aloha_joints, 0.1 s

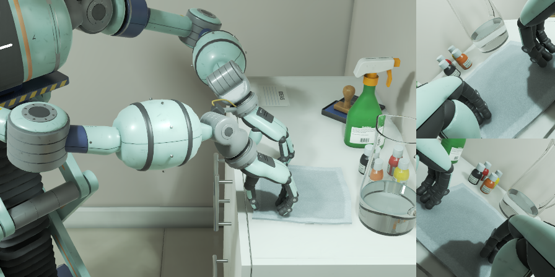R joints 80 -19 -96 51 -113 47 -151, 543 293 22, -1 1 -100, 63 77 0, 32, tips 15 24 124, 21 70 126, 4 70 125, -12 71 122. L joints 3 69 -14 128 32 -82 72, 447 407 17, 0 -1 -100, -86 -51 1, 33, tips 15 -23 125, 21 -71 125, 4 -71 125, -12 -71 122. Torso joints 342. Camera 1137 -483 765, -60 61 -52, 71 70 0
[0.053, 1.205, -0.242, 2.229, 0.558, -1.428, 1.260, 0.34, 0.015, -0.023, 0.125, 0.021, -0.071, 0.125, 0.004, -0.071, 0.125, -0.012, -0.071, 0.122, 1.390, -0.338, -1.681, 0.896, -1.973, 0.822, -2.638, 0.33, 0.015, 0.024, 0.124, 0.021, 0.070, 0.126, 0.004, 0.070, 0.125, -0.012, 0.071, 0.122, 0.342]

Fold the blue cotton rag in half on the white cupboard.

[0.055, 1.202, -0.244, 2.227, 0.555, -1.428, 1.259, 0.34, 0.015, -0.024, 0.124, 0.021, -0.071, 0.125, 0.004, -0.071, 0.125, -0.012, -0.071, 0.122, 1.388, -0.341, -1.682, 0.893, -1.974, 0.820, -2.638, 0.33, 0.015, 0.023, 0.124, 0.021, 0.071, 0.125, 0.004, 0.071, 0.125, -0.012, 0.071, 0.122, 0.342]
